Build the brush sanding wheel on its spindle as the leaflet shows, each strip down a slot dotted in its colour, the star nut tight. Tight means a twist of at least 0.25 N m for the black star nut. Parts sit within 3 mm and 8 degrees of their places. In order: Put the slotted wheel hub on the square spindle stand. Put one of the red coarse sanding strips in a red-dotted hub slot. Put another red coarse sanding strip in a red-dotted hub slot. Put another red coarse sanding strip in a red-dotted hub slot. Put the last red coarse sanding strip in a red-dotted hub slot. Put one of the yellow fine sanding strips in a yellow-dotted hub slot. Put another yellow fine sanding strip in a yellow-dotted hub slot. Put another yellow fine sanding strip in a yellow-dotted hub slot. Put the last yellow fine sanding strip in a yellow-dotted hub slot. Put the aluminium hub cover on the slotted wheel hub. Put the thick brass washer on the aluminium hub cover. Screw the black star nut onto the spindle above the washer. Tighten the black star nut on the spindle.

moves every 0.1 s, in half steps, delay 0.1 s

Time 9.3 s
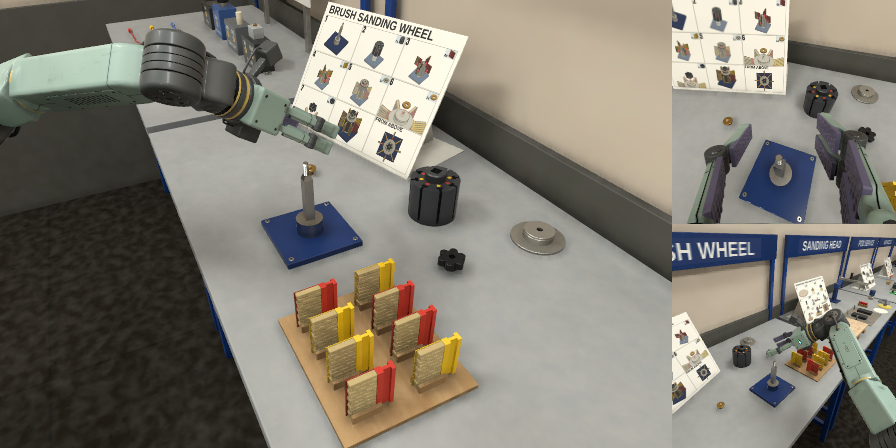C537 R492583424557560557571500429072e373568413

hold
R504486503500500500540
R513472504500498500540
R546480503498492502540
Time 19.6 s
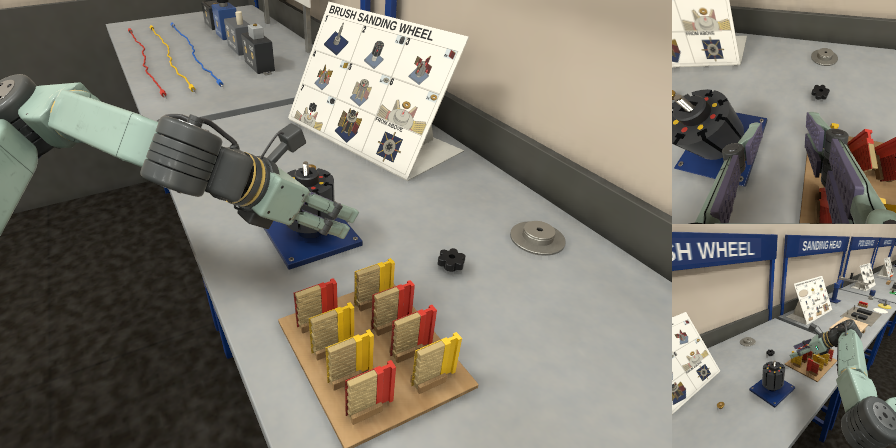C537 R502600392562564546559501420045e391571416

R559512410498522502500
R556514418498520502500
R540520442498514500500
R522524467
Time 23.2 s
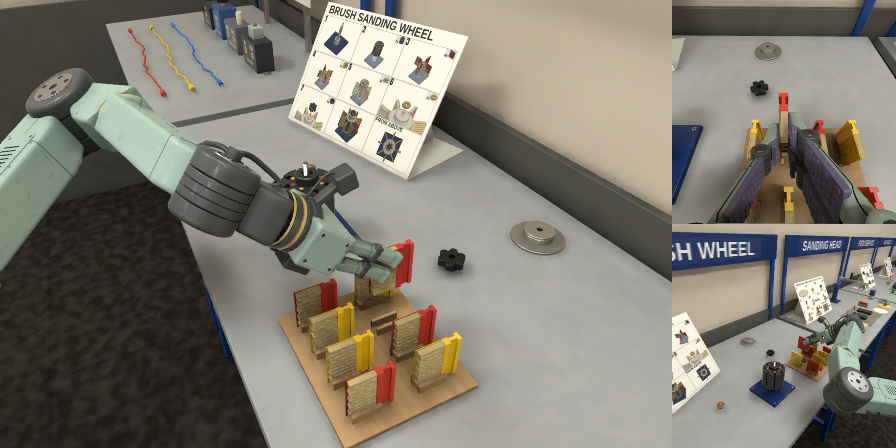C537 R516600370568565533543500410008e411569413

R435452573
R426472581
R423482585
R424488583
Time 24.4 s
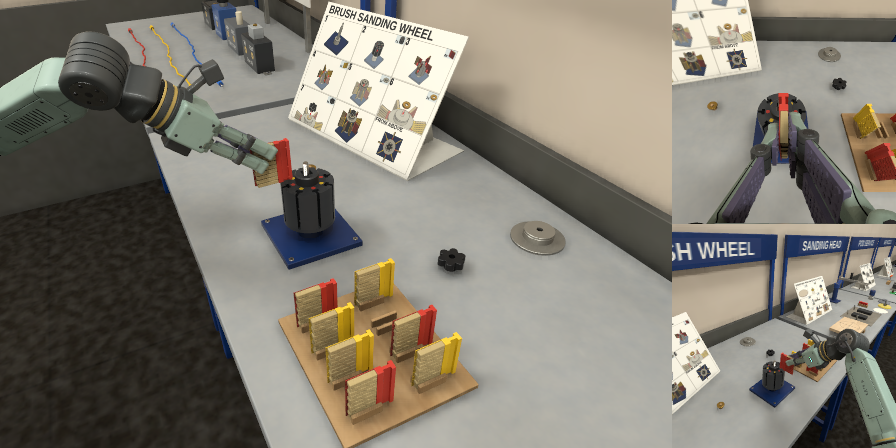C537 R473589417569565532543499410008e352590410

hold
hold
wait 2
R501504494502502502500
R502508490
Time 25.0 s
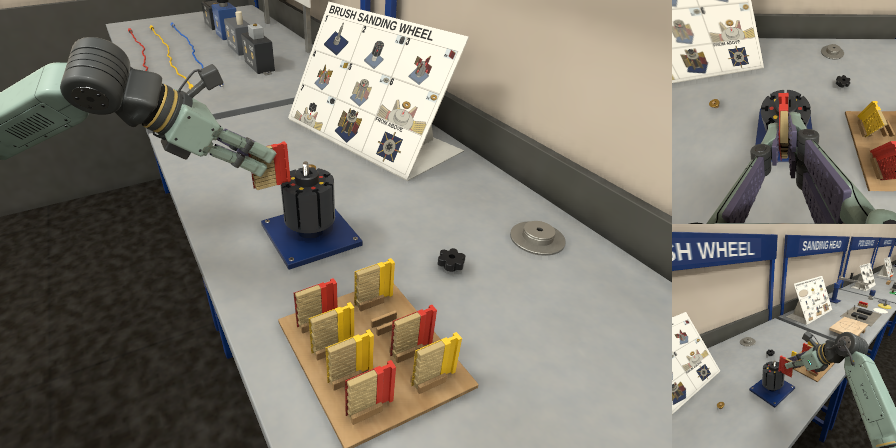C537 R472591417568565533544500410008e351592409

R501514492502502500500
R499516496
hold
hold
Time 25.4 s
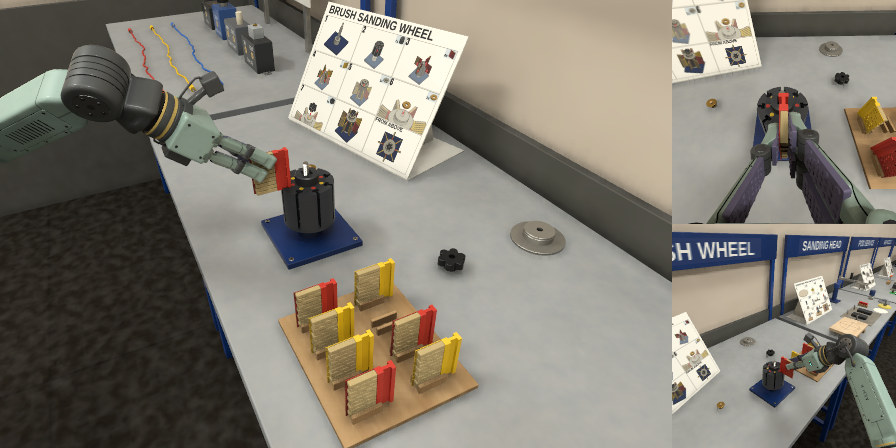C537 R473592416569565533542501409008e350593409

hold
R502504500
R502498500
R502494502
R502492502
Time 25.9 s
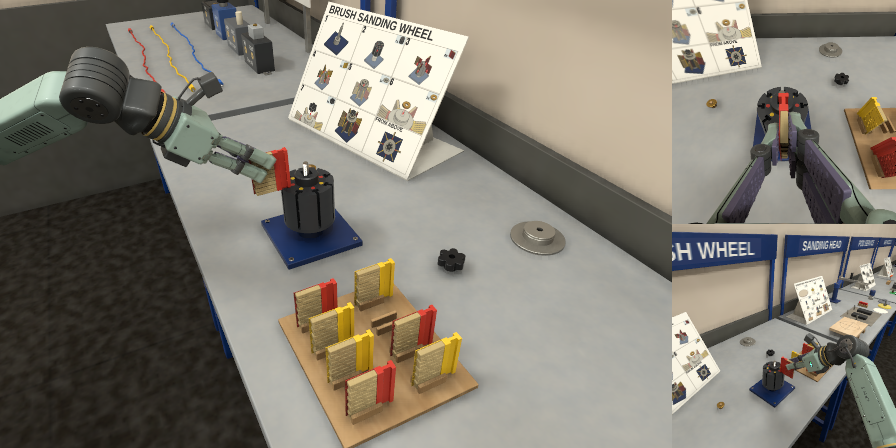C537 R473592416569565533542501409008e350593409

R502492502
hold
hold
hold
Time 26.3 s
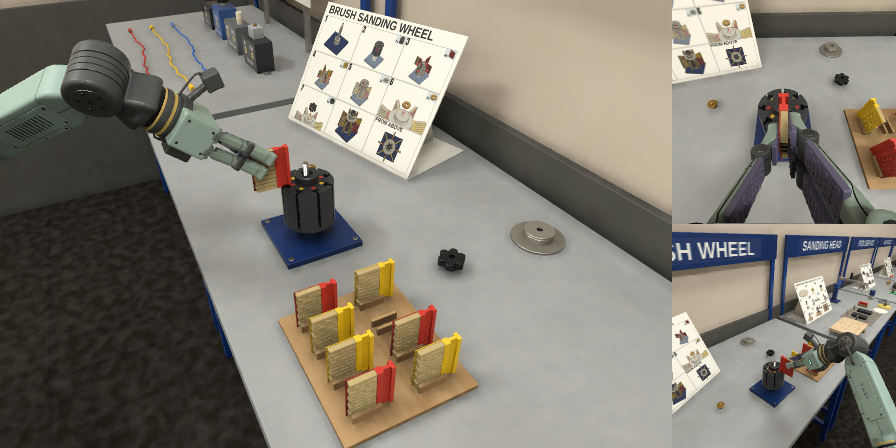C537 R473591416568565533542501409008e351591409

R496502499
R496504499502498500500
R498510500
R500514502
R500512502
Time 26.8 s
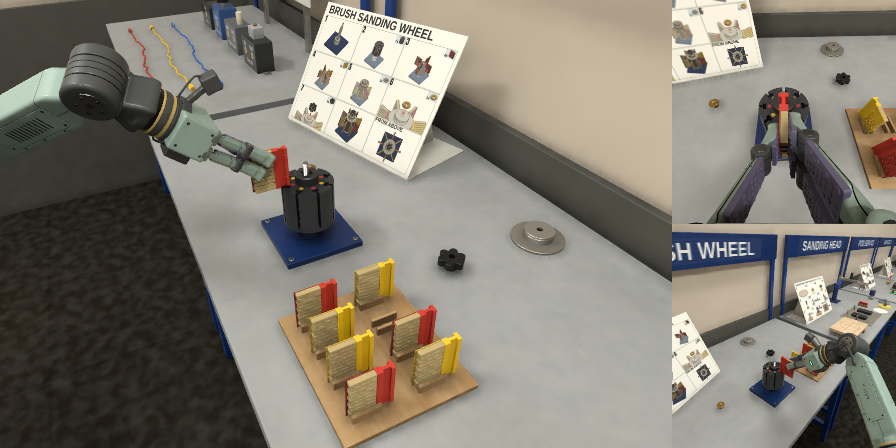C537 R472592416568565534543502410008e351592409

hold
hold
hold
R500516500
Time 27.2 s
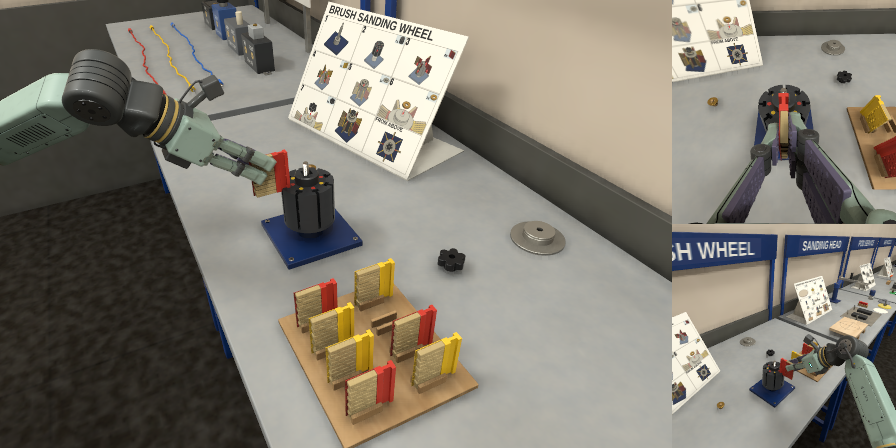C537 R472594416568565534543502410008e350593409

R500536500
R500560500
R500572500
R498562500
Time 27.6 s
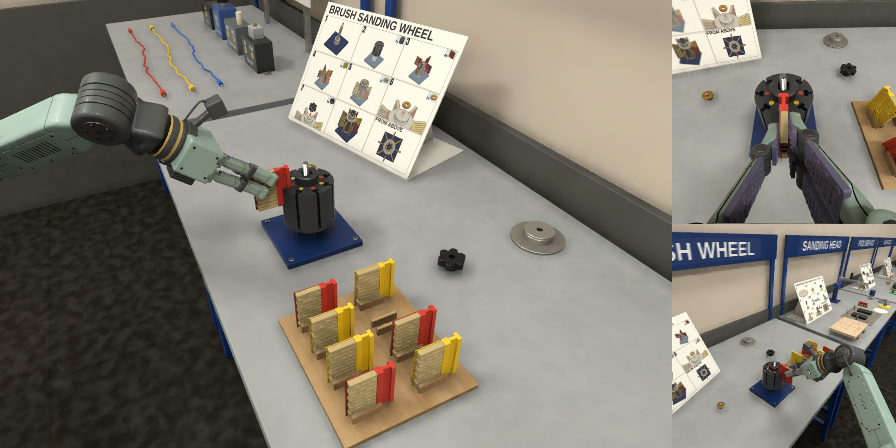C537 R472602416568565534543502410008e349597408

R500542498
R500522498
hold
hold
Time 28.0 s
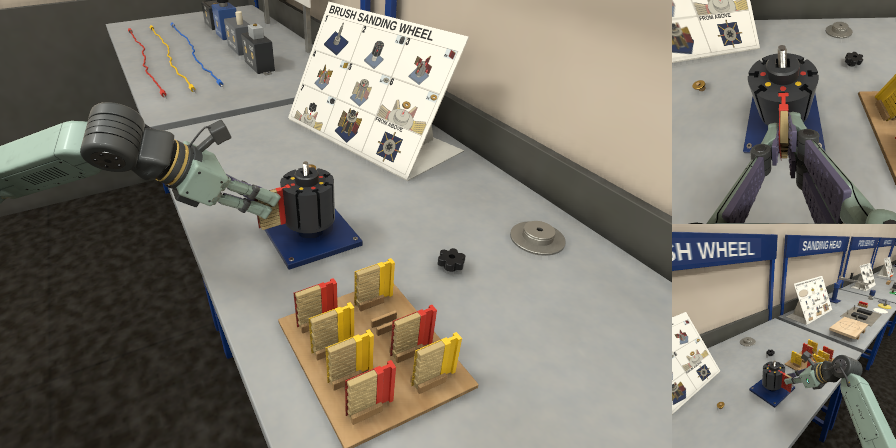C537 R472610416568564534543502410008e348604407

R500502500498500502518
hold
R500502500
hold
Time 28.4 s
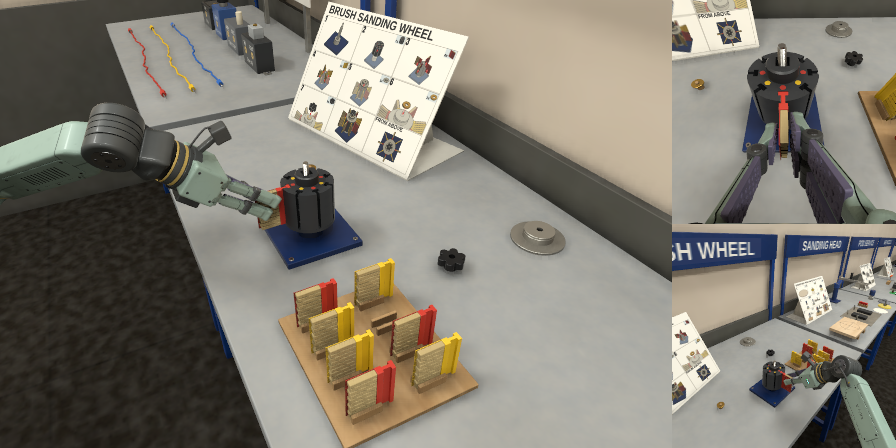C537 R473610416568565534543501410018e348604407

hold
hold
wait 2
R500484500
R498466498500500500505
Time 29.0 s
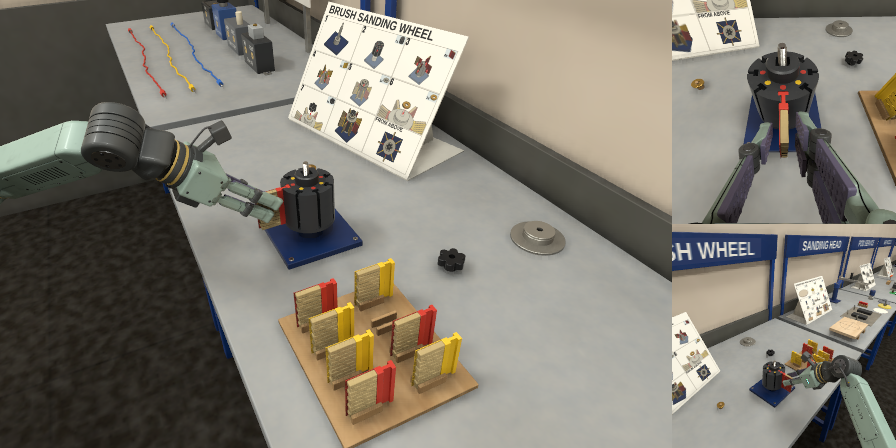C537 R472610416568565534543501410026e348604407

R502444488499500504500
R510432477497500508500
R521450459491502519497
R528478442485500528500
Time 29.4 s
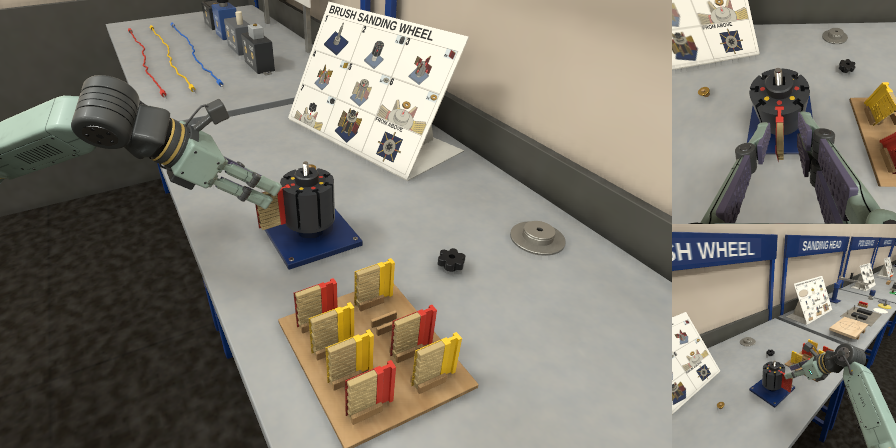C537 R473600414566567533543502410031e351595409

R531498432484500534500
R531506432482500534500
R533508434482500534500
R533508436482500534500
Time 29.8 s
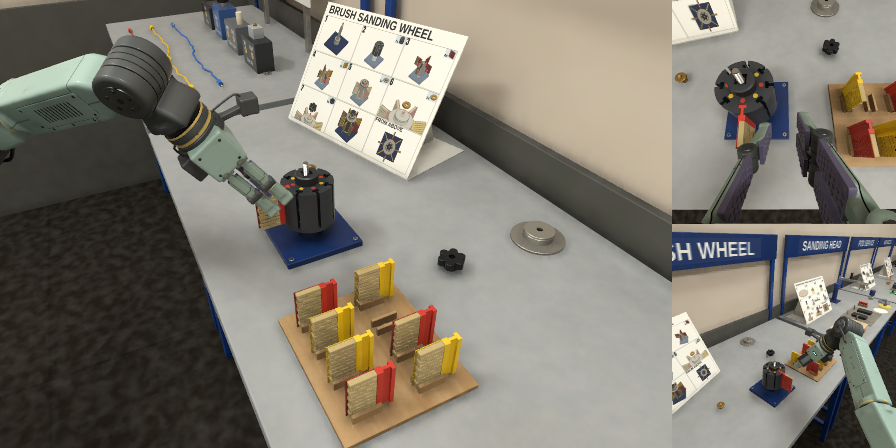C537 R479598401550583524543501410029e368577414

R531506432482500534500
R527506432485500532500
R527508432484500534500
R529514434482500534500
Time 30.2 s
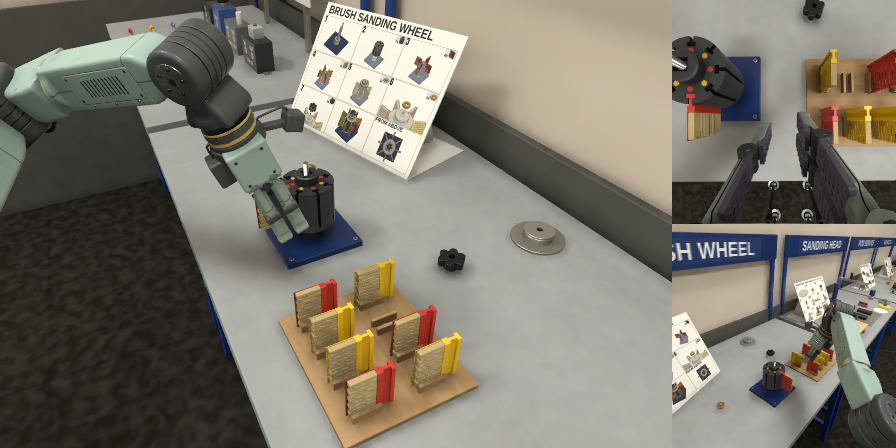C537 R485599387528595514543500410029e389566414

R531526436483500532500
R528534440485500530500
R519536459491500521500
R509532479494500509500
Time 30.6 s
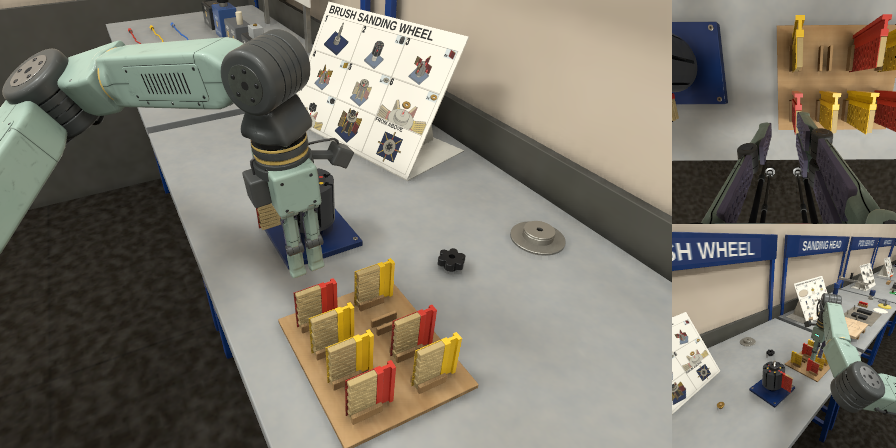C537 R491604373504600502543500410029e409562411

R501520494
hold
R500500500
hold
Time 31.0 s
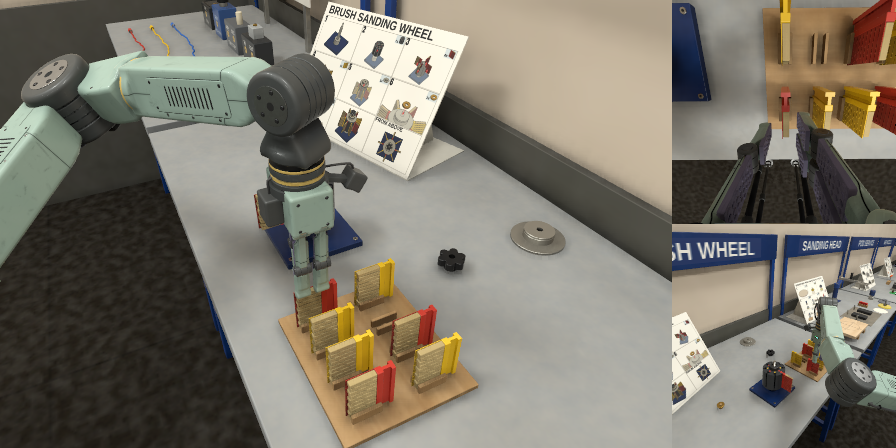C537 R492608371500600500543500410029e413563411

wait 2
R500510500
R498524498
R500542498500498500500
R502550500
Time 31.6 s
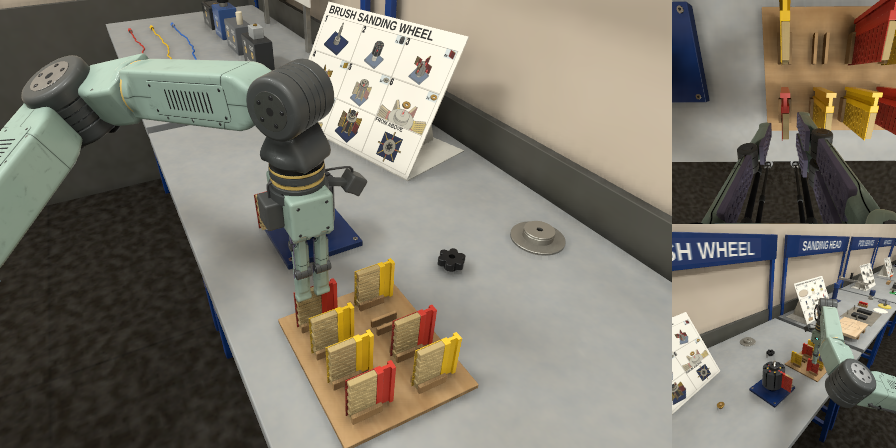C537 R492611371500600500543500410029e413564411

R502542500
R500526500
R500514500
hold
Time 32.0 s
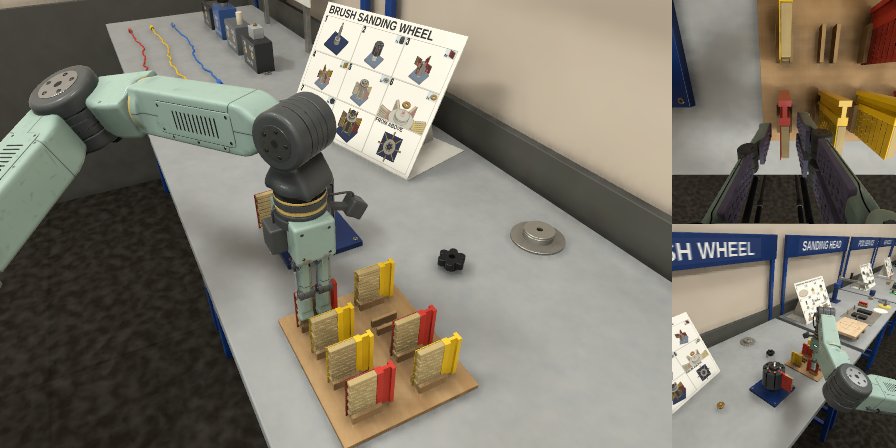C537 R493619370500600500543500410029e413568412

R500500500
R500498500500500500472
hold
hold
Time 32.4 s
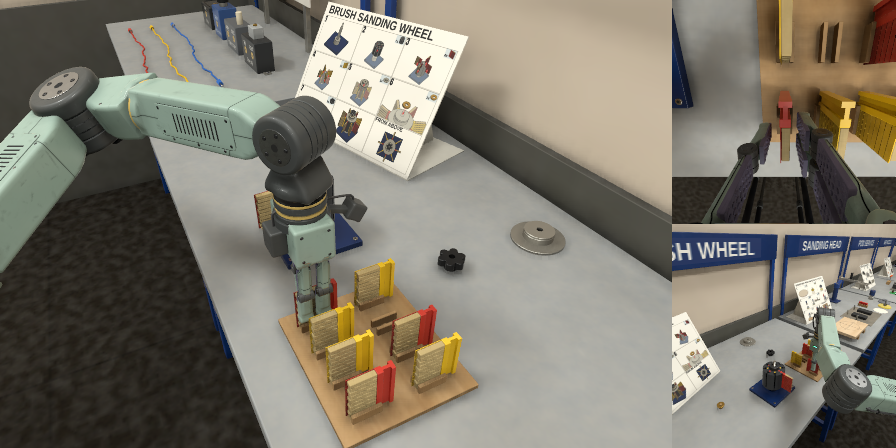C537 R493620371500600500543500410027e413568412

hold
hold
hold
hold
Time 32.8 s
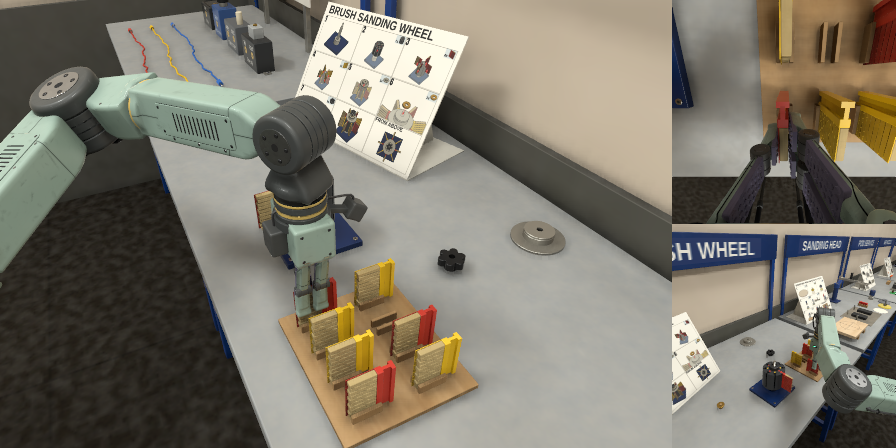C537 R493620371500600500543500410009e413568412

hold
hold
hold
R500484500
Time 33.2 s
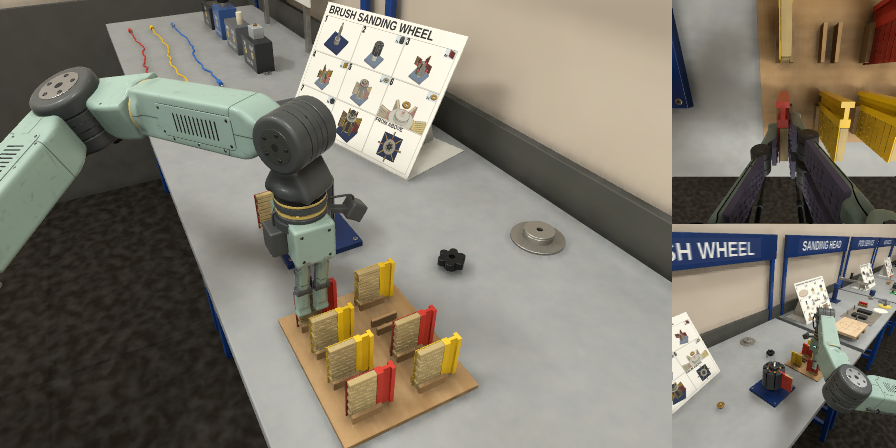C537 R493620371500600500543500410008e413568412

R500466502
R500438502
R501416504
R499400508502506500500
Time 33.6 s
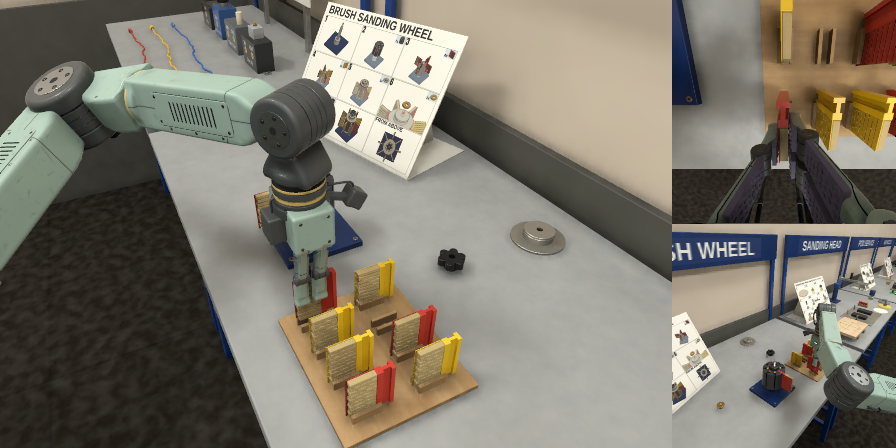C537 R493613371500600500544500410008e413565411

R497396518502514502500
R494404536500532502500
R493418554500550500500
R492434574500560500500
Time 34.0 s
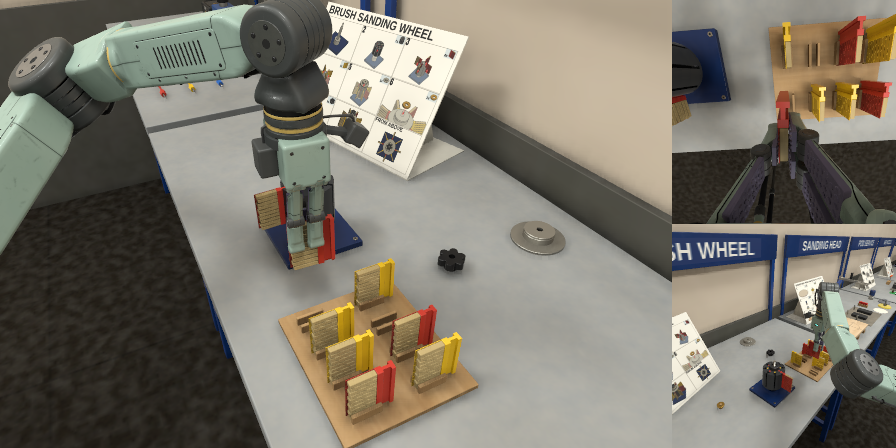C537 R492592375500600500533500406008e413557408

R489448589500562500500e482492501
R484464599502562500500e475494504
R479474602502562500500e471492503
R483484607502562500500e475494502
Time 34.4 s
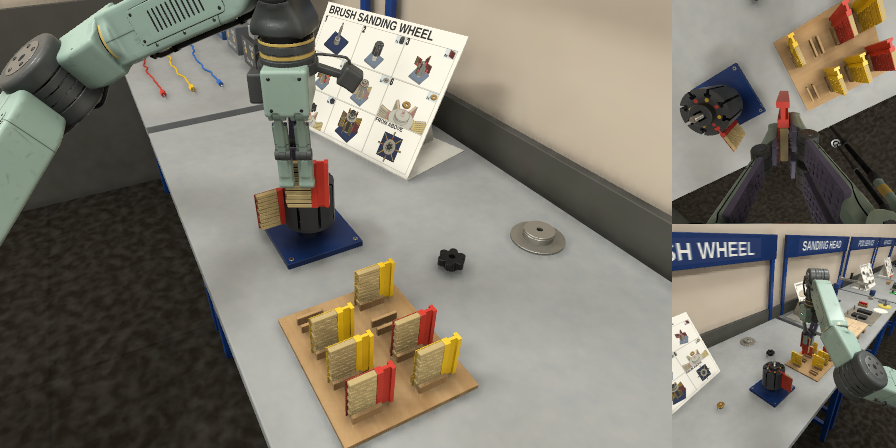C537 R490580392500600499489500401008e409556409

R486488609502562500500e488502502
R488494613502564500500e495508503
R486502611502562500500e497506504
R484512611502562500500e497506504
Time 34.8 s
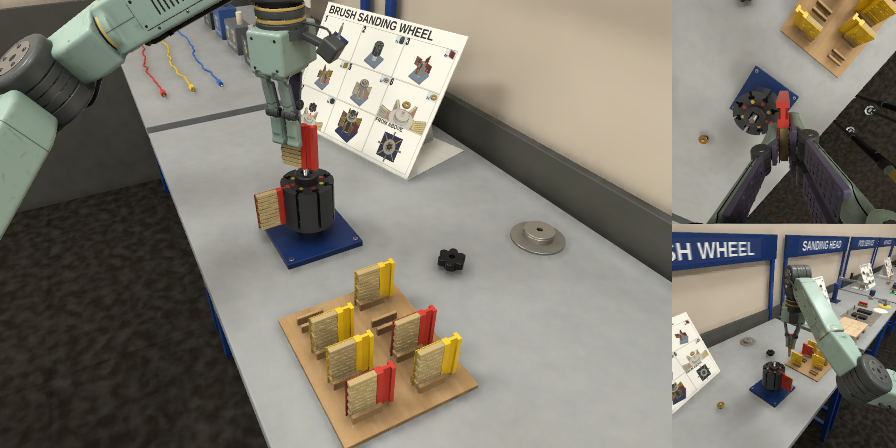C537 R487577414500600499447499415008e406557409

R485524607502562498500e497514508
R489546591502554498500e493512507
R492562574502546500500e490518509
R495558542502528500500
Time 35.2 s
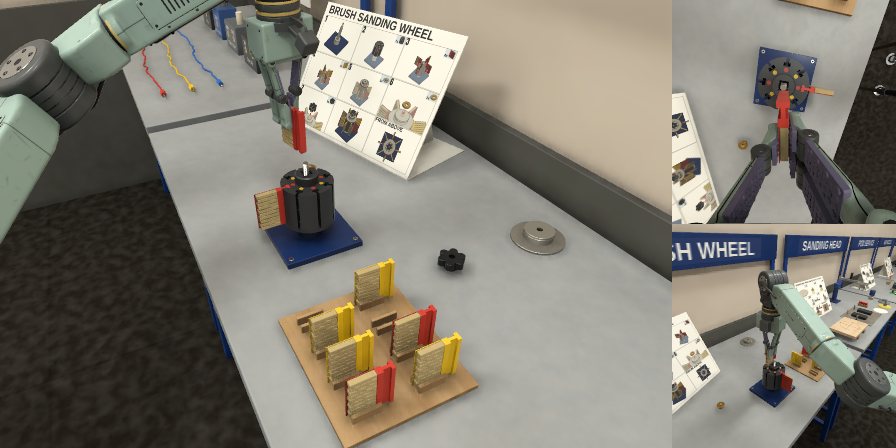C537 R483582436500600499417500445008e405559411

R499544516502512500500
R500522502
R502508498
hold
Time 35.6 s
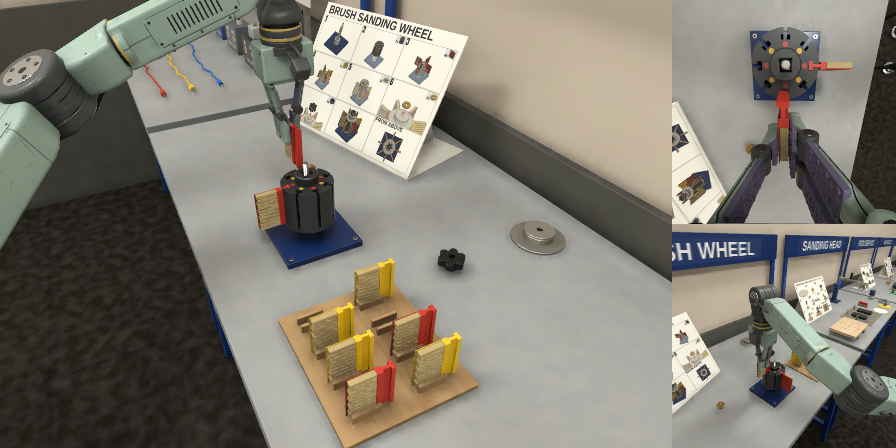C537 R483591441500600500410500456008e404562412

hold
R500500500
hold
R498502500500502498500
R496504499499502496500
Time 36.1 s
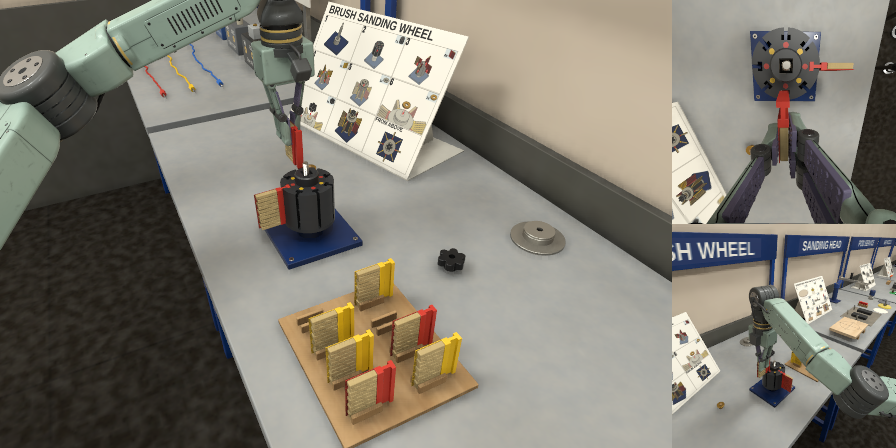C537 R483591441500600500410500456008e404562412

R496510499499502496500
R498514500
R500514500
hold
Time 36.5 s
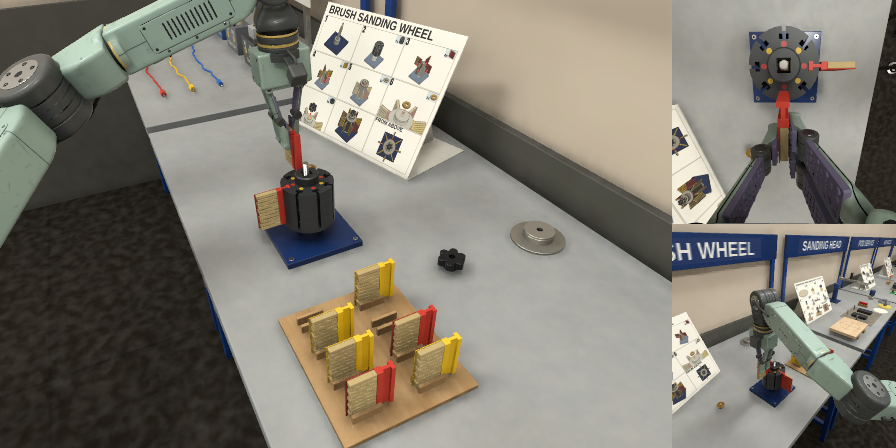C537 R482593441502600500410502457008e401564413

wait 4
R502500498
hold
hold
R501516496
R501536496
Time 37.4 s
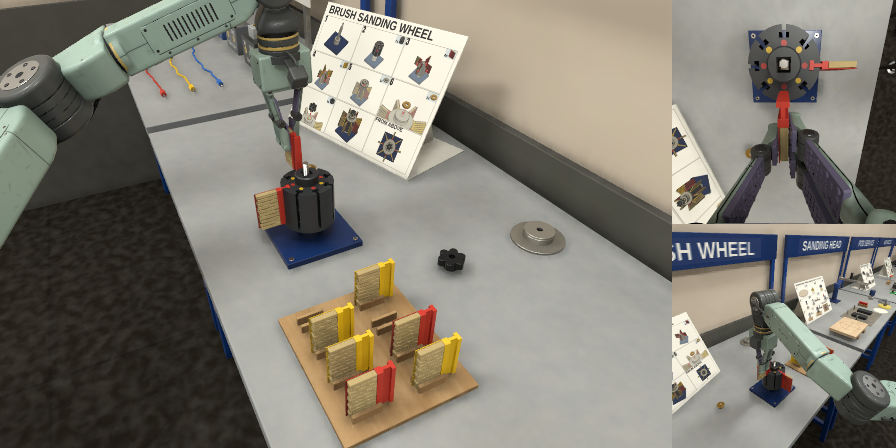C537 R482594441502600500410502457008e401564413

R501560496498502500500e484524510
R502574498e481516507
R501566496e483512505
R501546494
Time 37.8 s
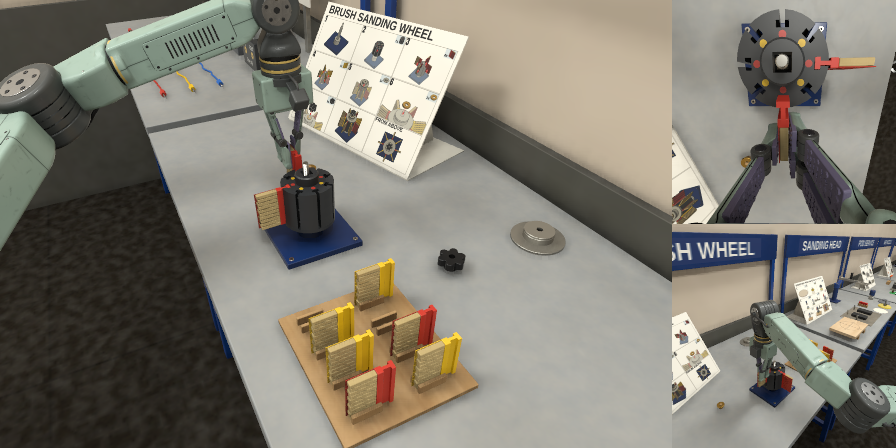C537 R482604441502600500410502457008e398568415

R501522494
R501508494
hold
R501502496498502500500
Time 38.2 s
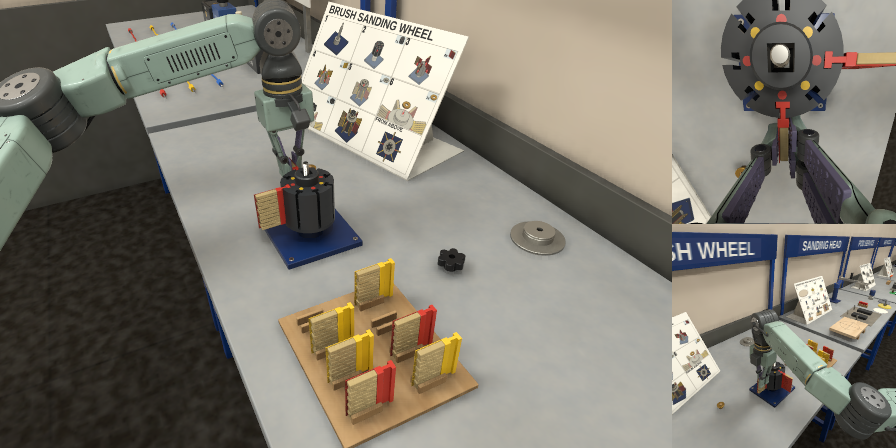C537 R482610441502600500410502457008e397569415

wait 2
R501502494498502500518
hold
R500502498
hold
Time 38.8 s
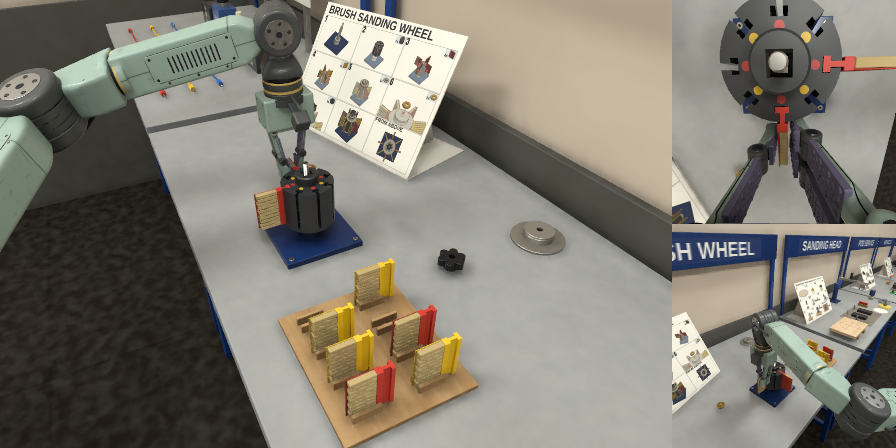C537 R483611440502600500409501458017e397569415

hold
hold
hold
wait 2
R498482500
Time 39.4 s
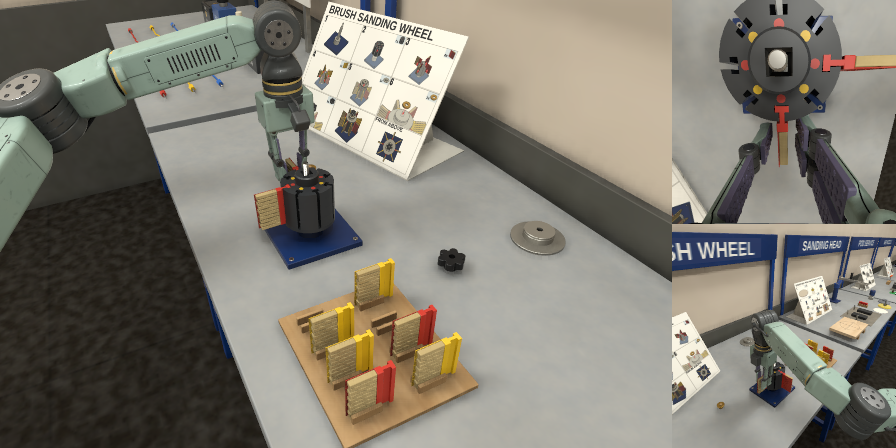C537 R483611440502600500409501458026e397569415

R498460498500500500505
R502430490500502500500
R507414479500508500500
R518422452502520500496
